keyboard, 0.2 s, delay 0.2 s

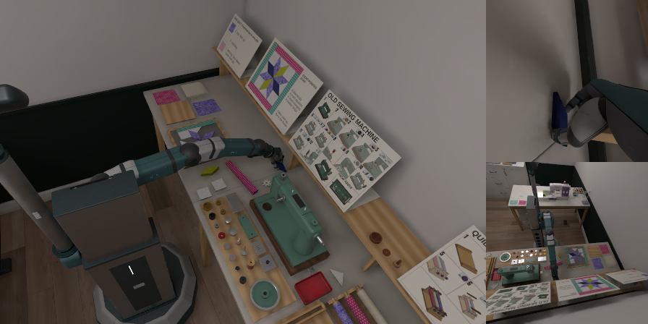R 277 1233 1071, 44 87 -23, 47 0 88, 23, tips 15 20 124, 15 72 125, 7 44 70. Base. Camera 1247, 5 75 66, 100 -7 0

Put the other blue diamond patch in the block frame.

> a3 r1 s2 i1 e1 j2 x15
